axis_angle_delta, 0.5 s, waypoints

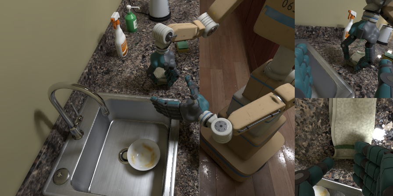R 526 -338 914, 3 -1 -100, -90 44 -4, 45, tips 0 -37 180, 43 34 184, 14 34 184, -14 34 184, -43 34 184. L 591 -168 991, 0 -99 -11, -97 -2 23, 156, tips 0 97 180, 43 -93 183, 14 -93 183, -14 -93 183, -43 -93 183. Camera 974 258 1650, -32 -56 -77, -81 58 -8

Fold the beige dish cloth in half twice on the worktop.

right position: 0.2 -1.3 1.0; rotation: 0.44 0.90 0.01 3.7; gripper: 4.5; thumb: 0.0 0.0 0.1; index: 0.0 -0.1 0.0; middle: 0.0 -0.1 0.0; ring: 0.0 -0.1 0.0; little: 0.0 -0.1 0.0
left position: 0.0 0.0 0.0
